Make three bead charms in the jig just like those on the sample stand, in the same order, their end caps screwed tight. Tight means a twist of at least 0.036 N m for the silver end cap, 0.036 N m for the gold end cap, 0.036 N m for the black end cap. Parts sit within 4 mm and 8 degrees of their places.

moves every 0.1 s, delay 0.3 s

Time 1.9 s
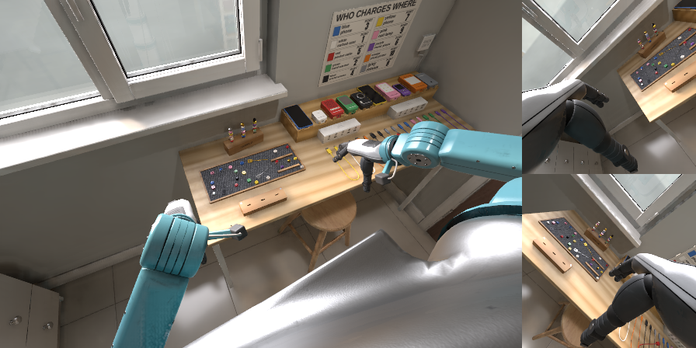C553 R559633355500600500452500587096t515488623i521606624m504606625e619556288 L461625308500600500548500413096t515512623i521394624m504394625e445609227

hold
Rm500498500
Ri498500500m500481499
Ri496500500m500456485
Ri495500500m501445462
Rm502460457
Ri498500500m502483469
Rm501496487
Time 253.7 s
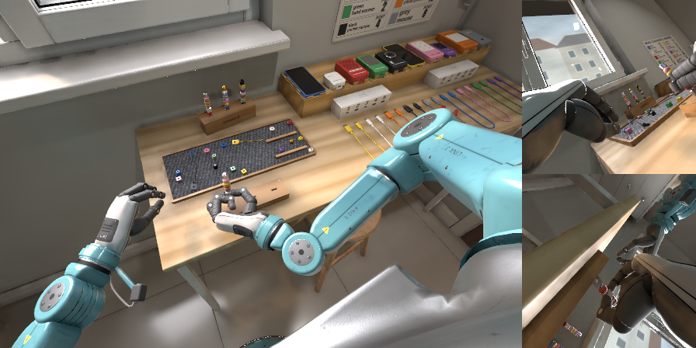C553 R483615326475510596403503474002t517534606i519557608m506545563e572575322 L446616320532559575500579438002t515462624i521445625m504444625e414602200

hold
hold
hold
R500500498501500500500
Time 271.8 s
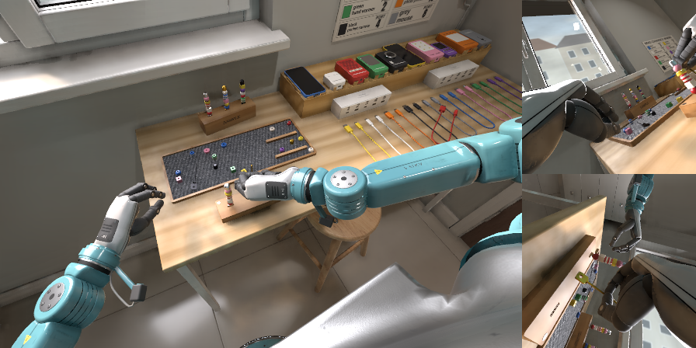C553 R495611334466550580406489467000t518539606i520551608m506544564e602564311 L446615320531559575500579438002t515462624i521445625m504444625e414602200

hold
R500500498503500501500
R500500496506500502500
R501499495508500503500
R502499495509500504500
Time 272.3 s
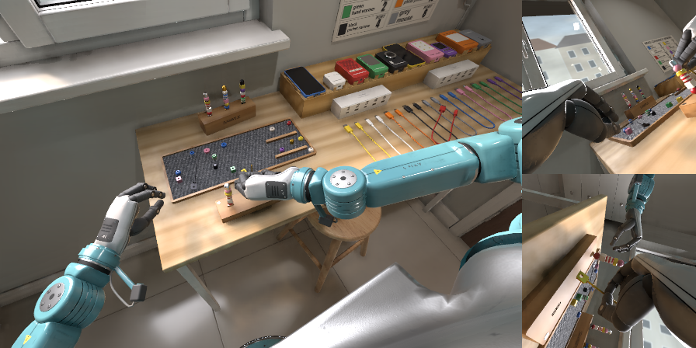C553 R495611335466550580406489467000t518539606i520551608m506544564e602564311 L446615320531559575500579438002t515462624i521445625m504444625e414602200

R502500495510500504500e501507495
R502501494510500504500
R502501495509500503500
R503502496508500503500
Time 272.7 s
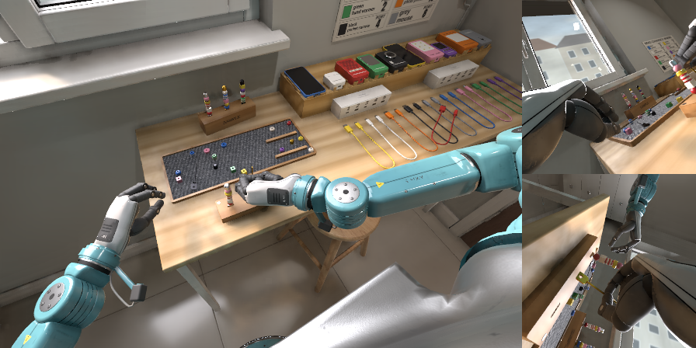C553 R495610333464540584407488465000t518539606i520551608m506544564e603567309 L446615320532559575500579438002t515462624i521445625m504444625e414602200

R502502497506500502500
R501502497504500502500
hold
R501501500501500500500
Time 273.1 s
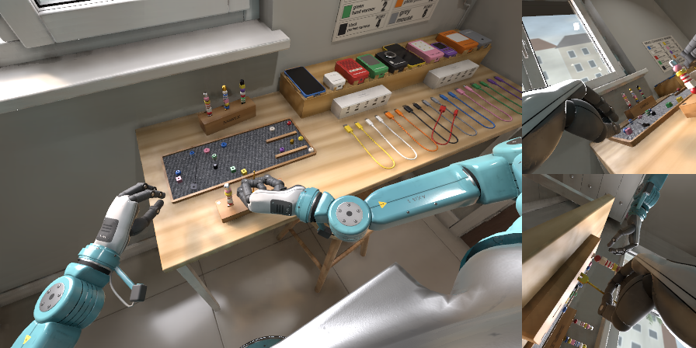C553 R496610331462527588407488464000t518539606i520551608m506544564e603569307 L446615320532559575500579438002t515462624i521445625m504444625e414602200

hold
R500500500
hold
hold
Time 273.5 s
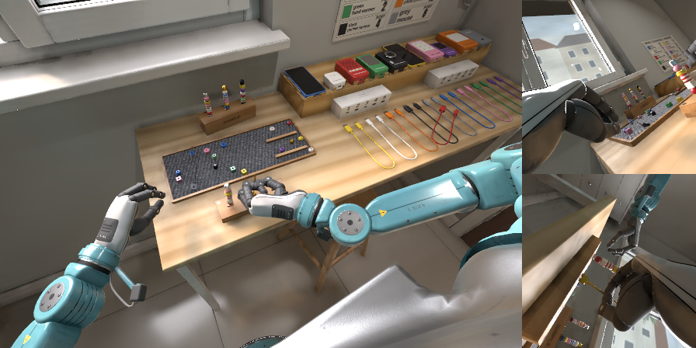C553 R497611331462523589408488463000t518539606i520551608m506544564e603571306 L446615320531559575500579438002t515462624i521445625m504444625e413602200

hold
R500501499
R500502498
R501502498
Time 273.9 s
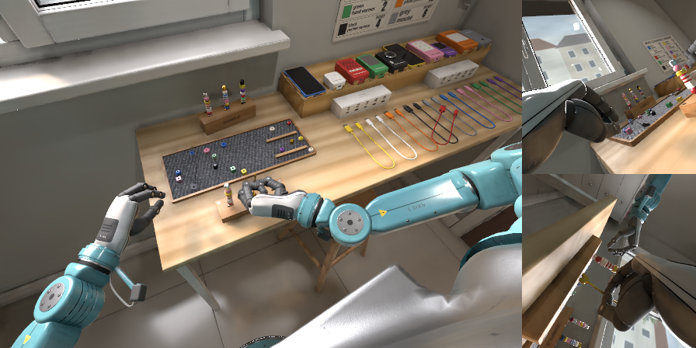C553 R497611331462523589408489463000t518539606i520551608m506544564e603571306 L446615320531559575500579438002t515462624i521445625m504444625e414602200

R501502499
hold
R500502500
R499503500
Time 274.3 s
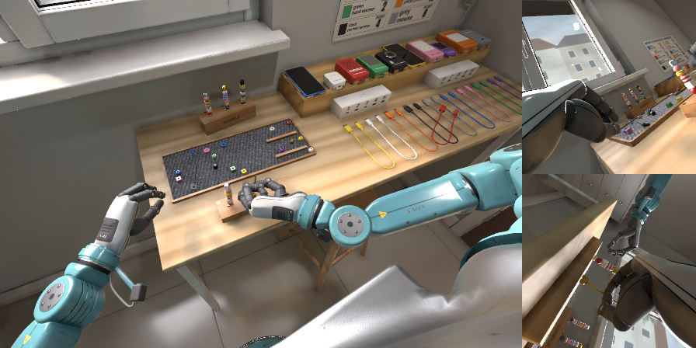C553 R497611330462523589408489463000t518539606i520551608m506544564e603571306 L446615320532559575500579438002t515462624i521445625m504444625e414602200

hold
hold
hold
Rt500502499i500498499
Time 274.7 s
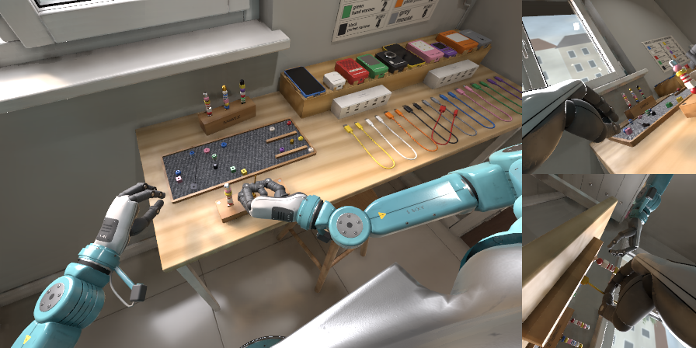C553 R497612330462523590408489463000t517539606i520551608m506544564e603571306 L446615320531559575500579438002t515462624i521445625m504444625e414602200

Rt500499500i500499500
Ri500501500
Rt500498500i500502500
Rt500497500i500503500
Rt500497500i500503500
Rt500496500i499507500m500499504
Rt500498501m500500506
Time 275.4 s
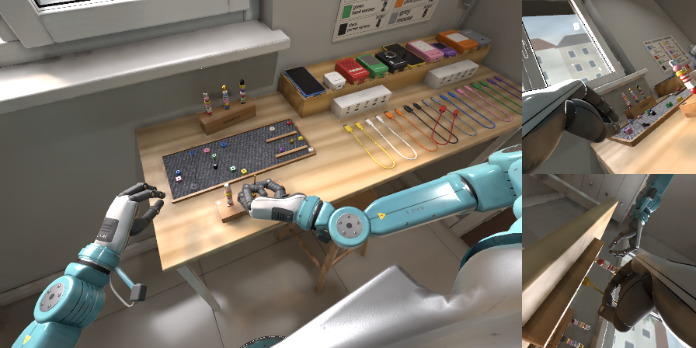C553 R497612330462523589408489463000t517538606i519552608m506544564e603572306 L446615320532559575500579438002t515462624i521445625m504444625e414602200

Rm500500506
Rt501500500m500500506
hold
hold
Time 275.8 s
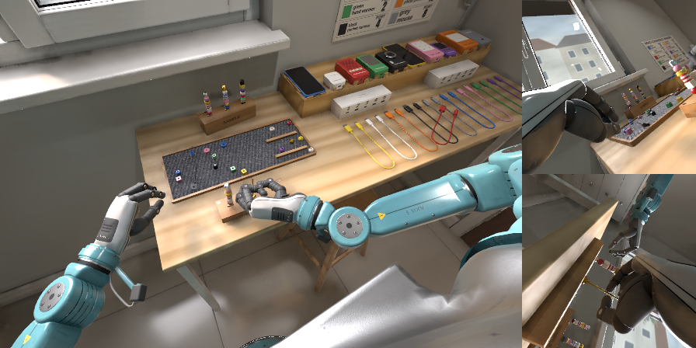C553 R497612330462523589408489463002t517534606i519559608m506543568e603572306 L446615320532559575500579438002t515462624i521445625m504444625e414602200

R501498495m500500501
R502494490m500500501
R502484491497501499500
R501476498493502498500t500499501i500501500
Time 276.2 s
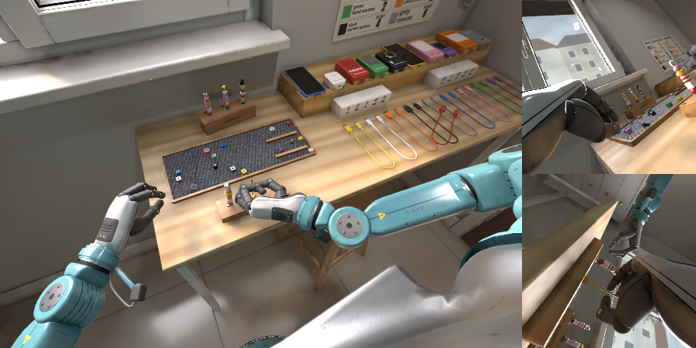C553 R497612330462523589408489463003t518534606i518560608m506543573e603572306 L446615320531559575500579438002t515462624i521445625m504444625e414602200

R498473506489502497500
R495476512486502496500t500498500i500502500
R493482514484503496500
R493488515483503495500t500498500i499502500
